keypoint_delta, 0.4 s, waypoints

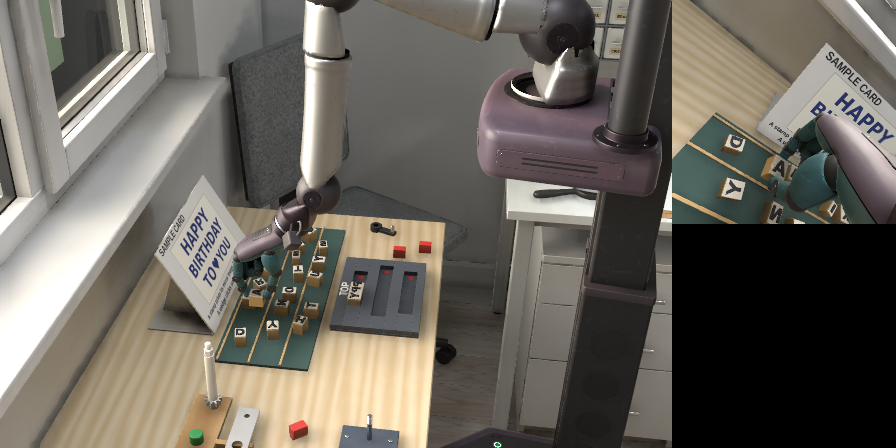R -143 912 1291, 0 100 0, -99 0 15, 11, tips 15 29 124, 16 64 125, 7 45 62, -10 43 56, -22 42 51. Base. Camera 986, 0 51 86, 100 0 0

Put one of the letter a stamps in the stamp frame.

R640498589490500500512500497t501514496i502487496m500499500r500500500l500500500 B500500500
